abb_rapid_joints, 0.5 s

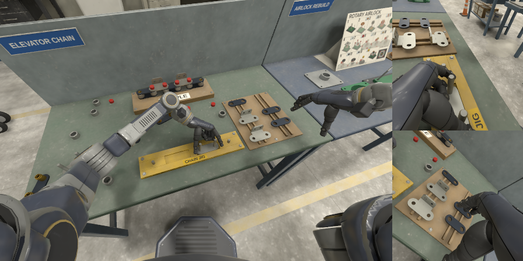R joints 85 68 -60 104 83 -87 -15, 431 -369 1042, 0 0 -100, 90 43 0, 96, tips 15 -12 123, 21 106 124, 4 106 125, -13 107 122, -28 104 102. L joints 17 51 -65 63 98 -80 -25, 416 -52 884, -65 -21 -73, -30 95 0, 68, tips 16 10 124, 15 -103 124, 6 -43 68, -10 -42 59, -22 -40 54. Torso joints 585. Base. Head 0 54. Camera 106 -2 1437, 58 0 -81, 0 -100 0
T_ROB_R: MoveAbsJ [84.8,67.9,-60.2,104.0,82.8,-86.6,-14.6], vmax, fine, tool0;
T_ROB_R: g_MoveTo 96.0;
T_ROB_R: Set_thumb [15.0,-12.0,123.1];
T_ROB_R: Set_index [21.1,105.6,124.2];
T_ROB_R: Set_middle [4.0,106.3,125.3];
T_ROB_R: Set_ring [-12.5,106.7,121.6];
T_ROB_R: Set_little [-28.1,104.4,102.2];
T_ROB_L: MoveAbsJ [17.2,51.1,-65.3,63.2,98.4,-79.9,-25.3], vmax, fine, tool0;
T_ROB_L: g_MoveTo 67.6;
T_ROB_L: Set_thumb [15.6,10.0,123.5];
T_ROB_L: Set_index [15.4,-102.5,124.5];
T_ROB_L: Set_middle [6.4,-42.8,68.4];
T_ROB_L: Set_ring [-10.1,-42.0,58.8];
T_ROB_L: Set_little [-22.1,-40.5,53.8];
Set_torso [585.5];
Set_base [0.0,0.0,0.0];
Set_head [0.0,54.3];

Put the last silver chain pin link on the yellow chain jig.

T_ROB_L: g_MoveTo 68.7;
T_ROB_L: Set_thumb [15.6,10.6,123.5];
T_ROB_L: Set_index [15.5,-103.6,123.9];
T_ROB_L: Set_middle [6.4,-43.5,74.4];
T_ROB_L: Set_ring [-10.0,-40.2,66.1];
T_ROB_L: Set_little [-20.9,-39.4,59.3];
Set_base [-0.1,0.0,0.0];
